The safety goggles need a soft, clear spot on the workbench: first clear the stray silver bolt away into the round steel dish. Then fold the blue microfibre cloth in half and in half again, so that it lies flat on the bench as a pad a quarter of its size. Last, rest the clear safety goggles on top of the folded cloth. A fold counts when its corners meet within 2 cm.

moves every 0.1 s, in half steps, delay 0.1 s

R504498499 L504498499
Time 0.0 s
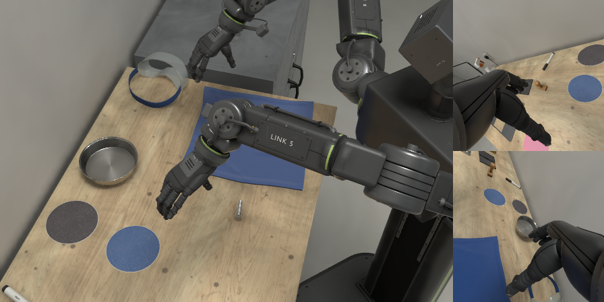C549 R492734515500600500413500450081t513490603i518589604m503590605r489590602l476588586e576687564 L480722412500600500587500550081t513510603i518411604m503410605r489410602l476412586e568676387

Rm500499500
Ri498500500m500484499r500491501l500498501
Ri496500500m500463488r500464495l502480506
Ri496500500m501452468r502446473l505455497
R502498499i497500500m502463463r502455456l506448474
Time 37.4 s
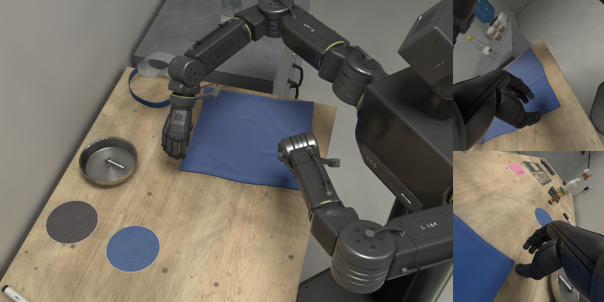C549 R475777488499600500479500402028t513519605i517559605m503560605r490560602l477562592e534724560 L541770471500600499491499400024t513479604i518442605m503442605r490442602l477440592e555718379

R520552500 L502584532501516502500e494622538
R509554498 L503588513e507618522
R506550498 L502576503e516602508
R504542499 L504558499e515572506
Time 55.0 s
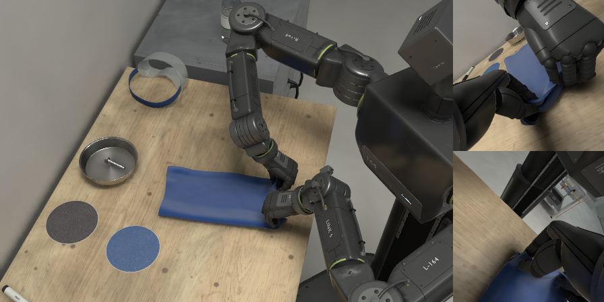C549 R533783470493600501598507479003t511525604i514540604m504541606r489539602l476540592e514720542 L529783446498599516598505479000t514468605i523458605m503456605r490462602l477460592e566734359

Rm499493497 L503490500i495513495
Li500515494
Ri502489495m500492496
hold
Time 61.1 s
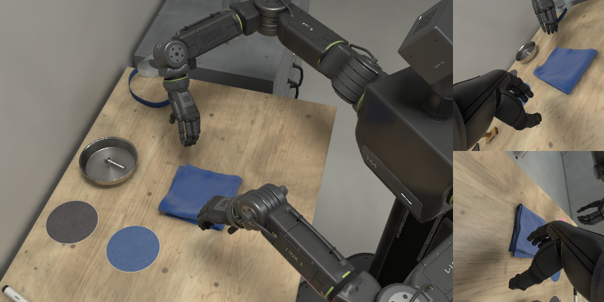C549 R471768499472596492562511423070t512498604i517581606m503580606r489581602l477581589e528720557 L499757417497600503578504438030t513482604i518439605m503439605r490439602l477437592e571723352

R494494553493544498500e539526528 L578464396493538495500e573494438
R492492555493546498500e540522525 L557474427495526497500e549494459
R492492557494546499500e540520522 Le524494481
R490494561494544499500 L510498490
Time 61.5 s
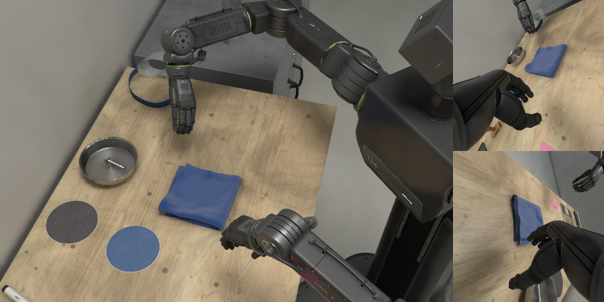C549 R469767510472596496536507407070t512498604i517581606m503580606r489581602l477581589e537727562 L511751401499600500565501424030t513482604i518439605m503439605r490439602l477437592e584722340

R487492568494544499500
R486492580496544501500e539510518 L502500499
R488490591497544502500
R486488605498544504500
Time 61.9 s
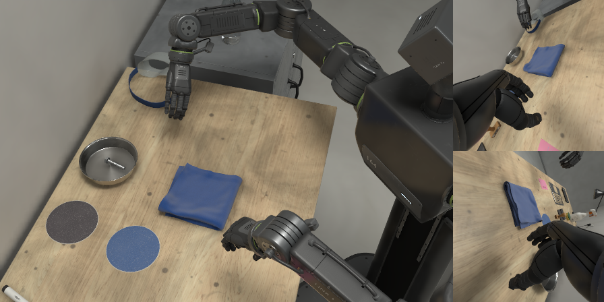C549 R466766521472596500513503401070t512498604i517581606m503580606r489581602l477581589e543730565 L511751401500600500564500423030t513482604i518439605m503439605r490439602l477437592e584722340

R482486616499544506500e533502513
R479488623499544506500e527488512
R479486626502544506500
R479486626502544506500
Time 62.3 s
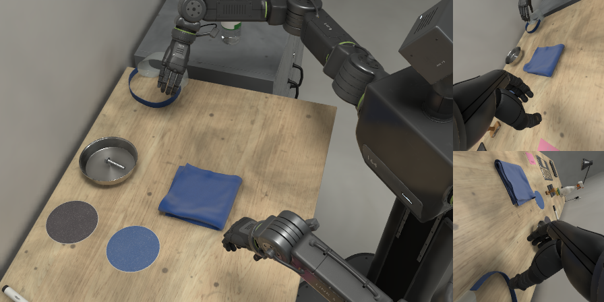C549 R462764545470595507483502402070t512498604i517581606m503580606r489581602l477581589e550729568 L511751401500600500564500423030t513482604i518439605m503439605r490439602l477437592e584722340

R478484627502544506500
R479486626501544507500
R480492620501542507500
R486522595501534504500
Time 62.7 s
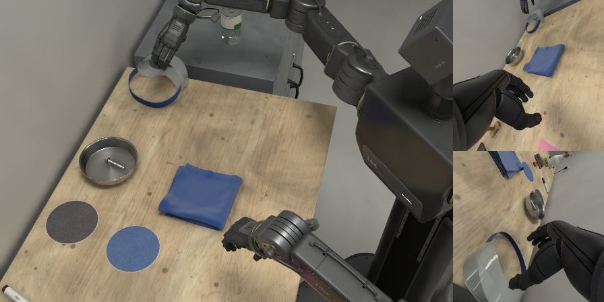C549 R459762564469594514460501408070t512498604i517581606m503580606r489581602l477581589e551728568 L511751401500600500564500423030t513482604i518439605m503439605r490439602l477437592e584722340

R489550564502524503500
R495548532
R499526511
hold
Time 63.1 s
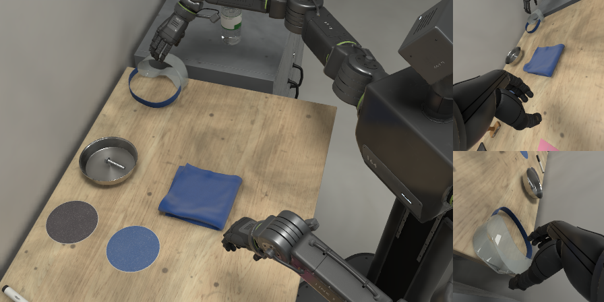C549 R456769576470594518448500415070t512498604i517581606m503580606r489581602l477581589e550729568 L511751401500600500564500423030t513482604i518439605m503439605r490439602l477437592e584722340

hold
hold
R509500463499484498500t500503500i500499500m500498500r500497500l500498501
R516500426499470496500t500508500i500493500m500492500r500492500l500493502
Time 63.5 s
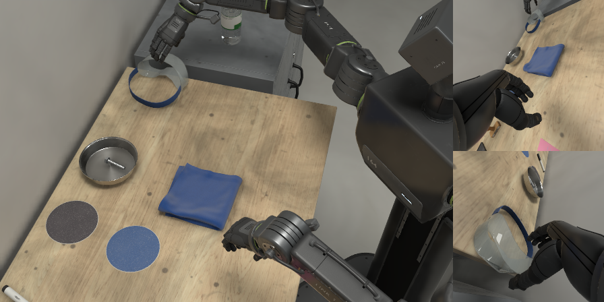C549 R456769574470594518450501413070t512498604i517581606m503580606r489581602l477581589e550729568 L511751401500600500564500423030t513482604i518439605m503439605r490439602l477437592e584722340

R522500399499458496500t500512500i500490500m500488500r500488500l500489502
R523500393499456496500t500512500i500490500m500488500r500488500l500490501e496506498
R523500393499454496500t500511500i500490500m500488500r500488500l500489500e489506496
R523500393498454494500t500510500i500490500m500488500r500488500l500489500
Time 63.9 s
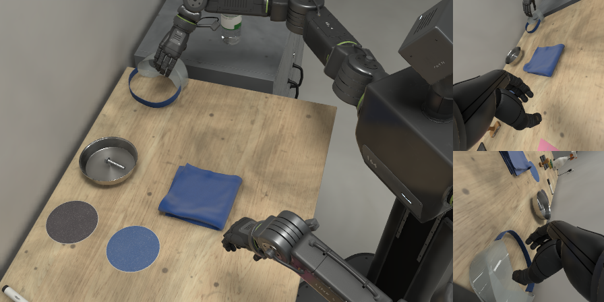C549 R460770557469594511473502404044t512511605i517569606m503566606r489567602l477568592e550729568 L511751401500600500564500423030t513482604i518439605m503439605r490439602l477437592e584722340

R523500393499454493500t500510500i500489500m500494500r500495500l500494500
R523502393499454493500t500503500i500494500m500495500r500495500l500496500
R523502393498454494500t500503500i500495500
R523502393498452494500t501502499i500497499m500497499
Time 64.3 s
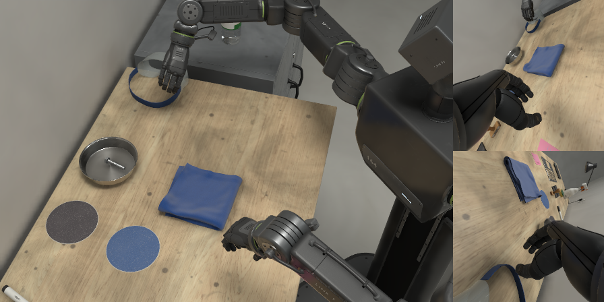C549 R463771538471596502501503400028t512518605i517560606m503558606r489559602l477561592e547728567 L511751401500600500564500423030t513482604i518439605m503439605r490439602l477437592e584722340

R522504392499454493500t501509498i500494498m500497499
R522506392499454493500t500501500i500498500m500499500
R522508392501454494500i500501500m500501500
R522510392501454494500t500497501
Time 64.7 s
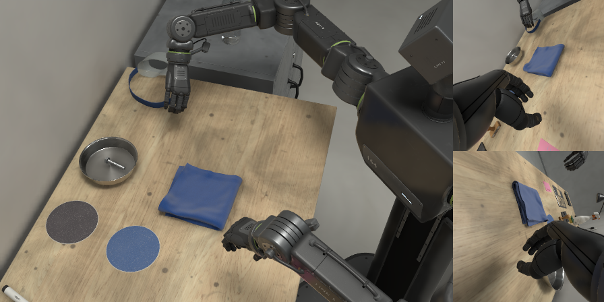C549 R466772521474597496525502403020t513523604i517556605m503556605r489558602l477560592e541726565 L511751401500600500564500423030t513482604i518439605m503439605r490439602l477437592e584722340

R522512392501454494500m500501500
R522516392501454494500
R523516393502454496500
R523518393502456496500
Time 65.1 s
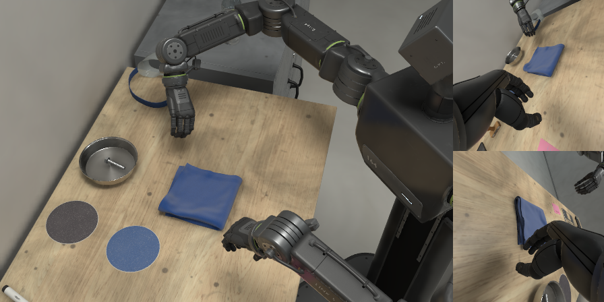C549 R470774502479597490551502414024t513521604i517557605m503558605r489558602l477560592e532723559 L511751401500600500564500423030t513482604i518439605m503439605r490439602l477437592e584722340

R523518393502456496500
R521516400502458496500e433482433
R516510429503470498500
R510504464
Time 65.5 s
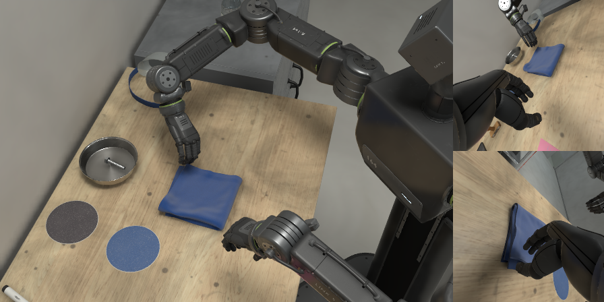C549 R473778484485598487572502430024t513521604i517558605m503558605r489558602l477560592e520721549 L511751401500600500564500423030t513482604i518439605m503439605r490439602l477437592e584722340

R505500491500496500500
hold
hold
R501524502
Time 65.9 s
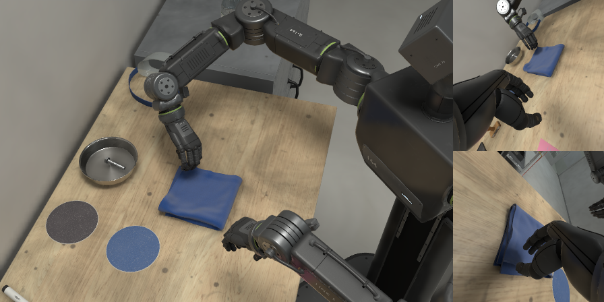C549 R474778482486598487574502433024t513521604i517558605m503558605r489558602l477560592e517719546 L511751401500600500564500423030t513482604i518439605m503439605r490439602l477437592e584721340

R500546500
R501554502
R501542502
R503524500
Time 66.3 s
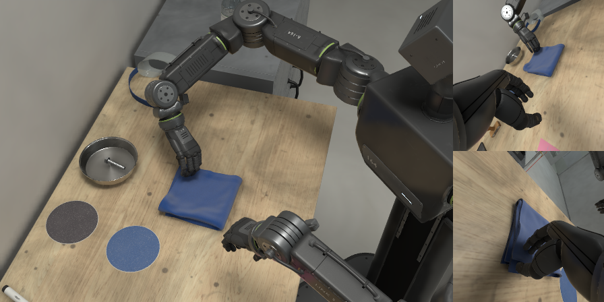C549 R474785482486598487574502433024t513521604i517558605m503558605r489558602l477560592e516721545 L511751401500600500564500423030t513482604i518439605m503439605r490439602l477437592e584722340

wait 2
Ri501500501
hold
Rt500503500i501499500m500498500r500497500l500497500
Rt500505500i500495500m500495500r500495500l500495500
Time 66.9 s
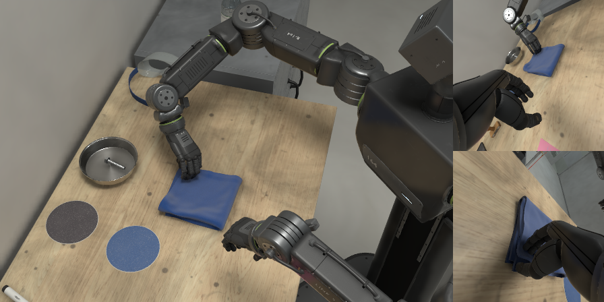C549 R474788482486598487574502433024t513521604i518557606m503557605r489558602l477560592e516722545 L511751401500600500564500423030t513482604i518439605m503439605r490439602l477437592e584722340

Ri500494500r500495500l500495500
Rt500504500m500495500r500495500l500495500
Rt500504500i500494500m500495500r500495500l500495500
Rt500504500i500494500m500495500r500495500l500495500
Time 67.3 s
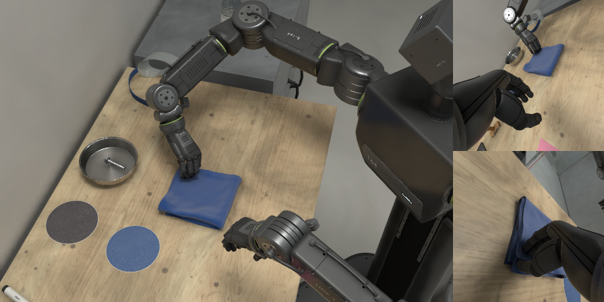C549 R474787482486598487574502433015t513525604i518553606m503553605r489553602l477555592e516722545 L511751401500600500564500423030t513482604i518439605m503439605r490439602l477437592e584722340

Rt500504500i500494500m500495500r500495500l500495500
Rt500505500i500493500m500495500r500494500l500495500
Rt500505500i500492499m500495500r500494500l500495500
R503500500t500505500i500492498m500494500r500494500l501495500
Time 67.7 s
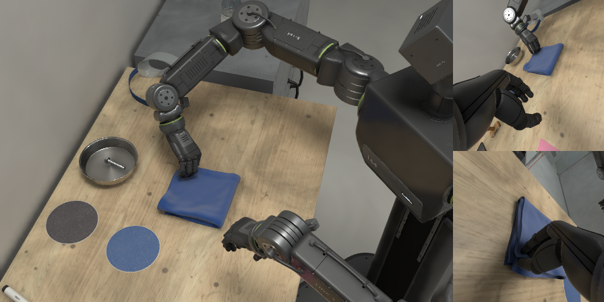C549 R474787482486598487574502433004t513530605i518547607m503547606r489546602l476548592e516722545 L511751401500600500564500423030t513482604i518439605m503439605r490439602l477437592e584721340

Rt500506500i500492498m500494500r500494500l501495500
Rt500507500m500494500l500495500
Rt500506499i499496499m500498499l500496500
Rt501513496i499493497m500495497l500497500
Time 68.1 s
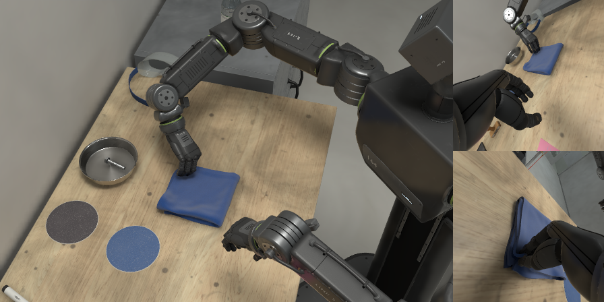C549 R474788482486598487574502433000t512530606i519543606m503542607r489539603l477542592e516722545 L511751401500600500564500423030t513482604i518439605m503439605r490439602l477437592e584722340

Rt502518494i498490496m501494497
Rt502519493i498489495m501493497
R503498500r500499500
R500492500
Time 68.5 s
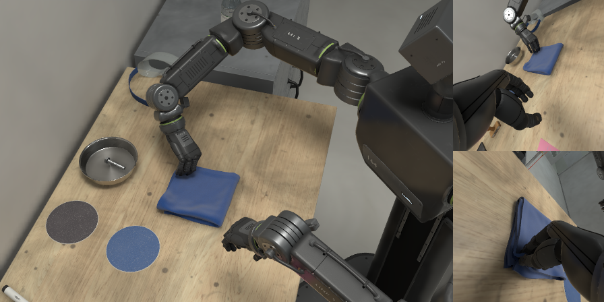C549 R474788482486598487574502433000t511532606i517543606m504542606r489539603l477540592e516722545 L511751401500600500564500423030t513482604i518439605m503439605r490439602l477437592e584722340

R500486500
R497482500
R496484501
R496488501
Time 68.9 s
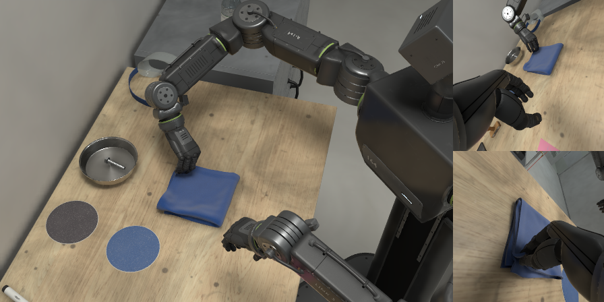C549 R473785482486598487574502433000t511533606i517544606m504542606r489538603l477540592e516721545 L511751401500600500564500423030t513482604i518439605m503439605r490439602l477437592e584722340

hold
hold
hold
R503498500i500489496
R500496503t502511496i500494498m500499498r500505500l499505501
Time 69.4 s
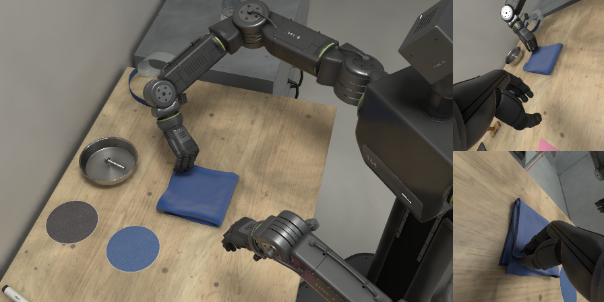C549 R472785482486598487574502433000t511533606i517544606m504542606r489538603l477540592e516721545 L511751401500600500564500423030t513482604i518439605m503439605r490439602l477437592e584721340

R498496504t501498499i501505500m500508499r499511500l498512501
R497494505t501490499i499514500m500515500r500516500l499520501
R498494504t501488499i500517500m500513499r500515500l501515499
R497492505i500512499m500510499
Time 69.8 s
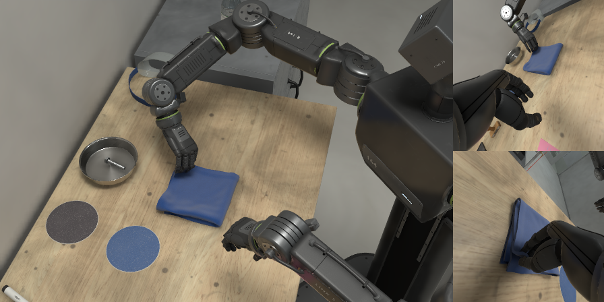C549 R472784483486598487574502433011t512528605i518551606m503552606r489550602l475554593e516721545 L511751401500600500564500423030t513482604i518439605m503439605r490439602l477437592e584721340

R498490504i500504499m500504499r501506500l501503499
R498484504t500499500m500501500
R500468503i500499500l500501500
R501454502
